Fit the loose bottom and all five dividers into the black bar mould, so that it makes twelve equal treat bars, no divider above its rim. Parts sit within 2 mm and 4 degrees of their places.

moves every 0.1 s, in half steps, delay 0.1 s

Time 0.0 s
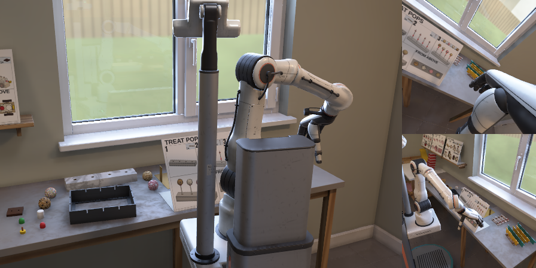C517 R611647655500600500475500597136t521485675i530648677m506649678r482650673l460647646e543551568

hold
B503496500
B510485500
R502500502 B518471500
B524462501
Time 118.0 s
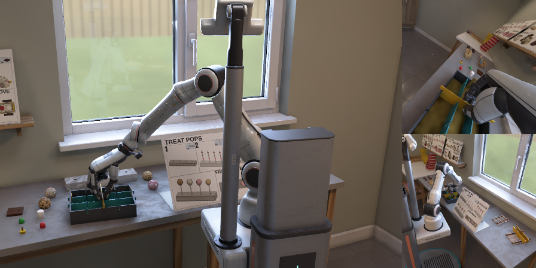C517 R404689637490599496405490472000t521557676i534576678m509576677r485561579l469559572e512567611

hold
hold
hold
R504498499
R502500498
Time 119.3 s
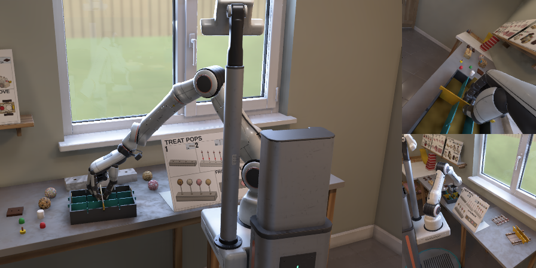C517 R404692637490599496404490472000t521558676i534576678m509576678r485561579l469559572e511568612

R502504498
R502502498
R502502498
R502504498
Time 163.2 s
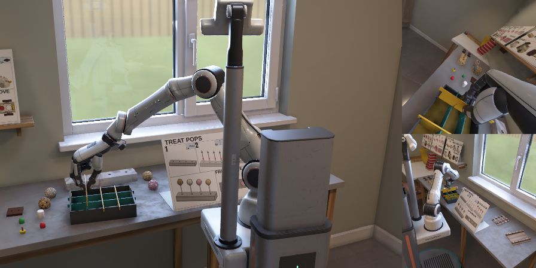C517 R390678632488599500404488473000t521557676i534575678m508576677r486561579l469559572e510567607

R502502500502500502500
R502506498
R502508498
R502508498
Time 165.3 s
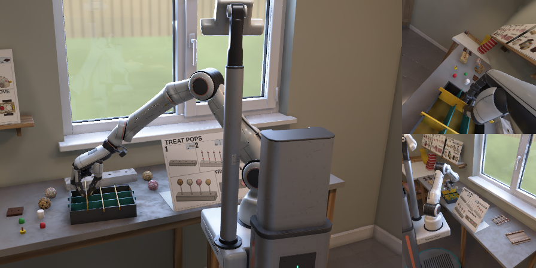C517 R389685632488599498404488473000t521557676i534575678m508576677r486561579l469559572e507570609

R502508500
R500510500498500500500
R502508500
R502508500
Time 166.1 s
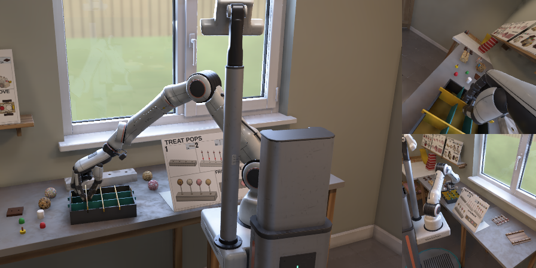C517 R389689633489599496404488474000t521557676i534575678m508576677r486561579l469559572e505572610

R502500498
hold
R502498500
hold
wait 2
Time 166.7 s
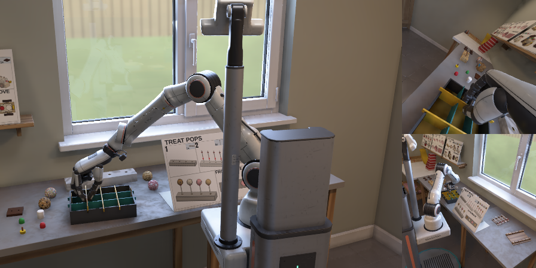C517 R389690633489599496404488474000t521557676i534575678m508576677r486561579l469559572e505572611

hold
Rt501507498i499496499m500496498
Rt500501500i500499500m500499500
Rt500499500i500501500m500501500
Rt500499500i500502500m500502500
Rt500498499i500503499m500503499
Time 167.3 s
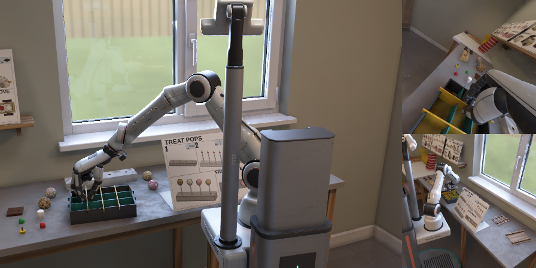C517 R389690633489599496404488474001t521554676i534576678m509577678r486561579l469559572e505572611

Rt500498500i500503500m500503500
Rt500497500i500503500
Rt500499500i500504500m500502500r500499502l500499502
Rt500499500m500502500r500500505l501497507
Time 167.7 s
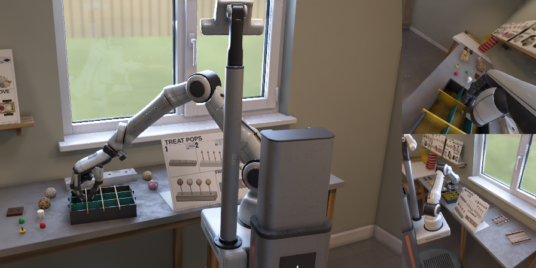C517 R389689633489599496404488474008t521552676i534581678m509581677r486561581l469559573e505572611

Rr500498505l500498505
Rr500497509l501497505
Rl501499506
Rr499501505
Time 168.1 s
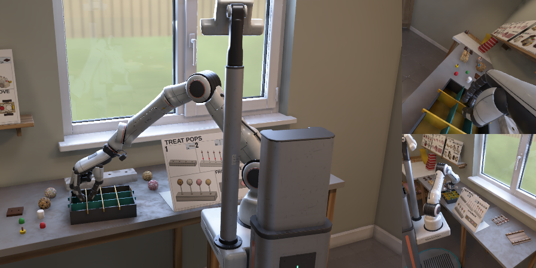C517 R389690633489599496404488474009t521552676i534582678m509582678r486558589l470555580e505572611

R504492499t500499500r500500503l500501504
R504478501r500500503l500500502
R504460501r500499502
R504446499r500499502
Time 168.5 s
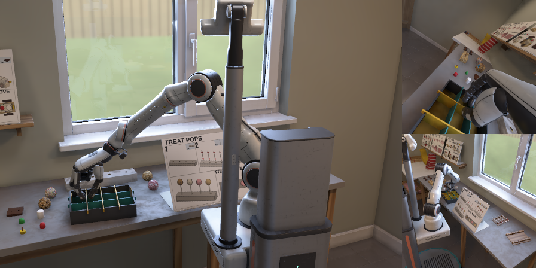C517 R390684633489599496404488474010t521551676i534582678m509582678r486558593l470556584e507571610

R505438495t500498500i500502500m500502500r500499501
R505432493
R503430490t500494500i500506500m500506500
R501432490
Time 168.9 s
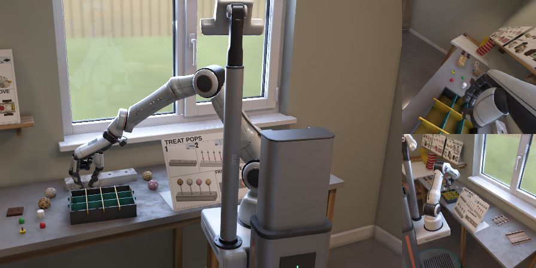C517 R390669632488599497404488474018t521547676i534586678m509586677r486557594l470555584e512566607

R502432486t501494500i500505500m500506500
R504430484t501493500i500507500m500507500
R506436485i500505500
R506444485t500491500i500509500m500509500
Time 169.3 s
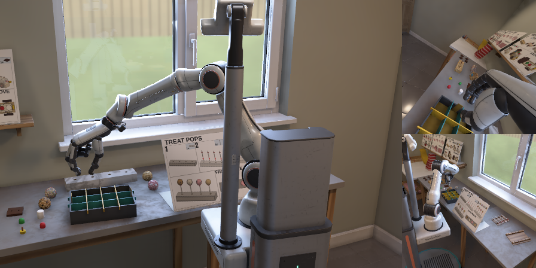C517 R390657629488599497404488474032t522540676i534593678m509593677r486557594l470555584e517562603

R506458485t500496500i500504500m500504500
R504470488t500492500i500508500m500507500
R503480492
hold
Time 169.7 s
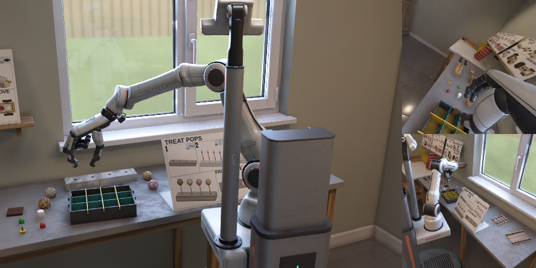C517 R391650626489599497404488474049t521531676i534602678m509601678r486557594l470555584e520561601

hold
hold
hold
hold
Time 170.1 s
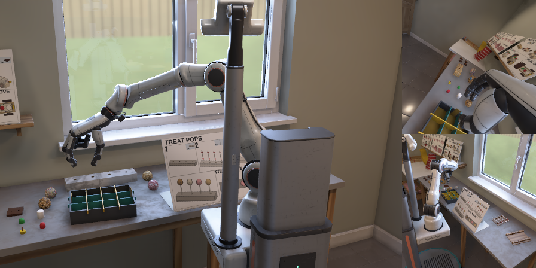C517 R391650626489599496404488474050t521531676i534602678m509602678r486557594l470555584e520561601

R502498500
hold
hold
hold
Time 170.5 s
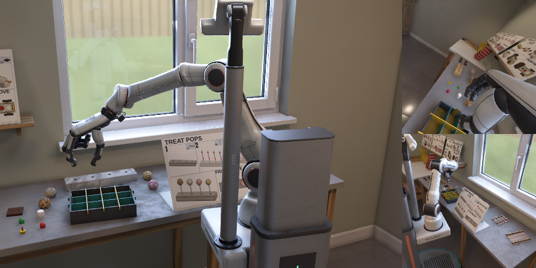C517 R391650626489599496404488474050t521531676i534602678m509602678r486557594l470555584e520561601

done
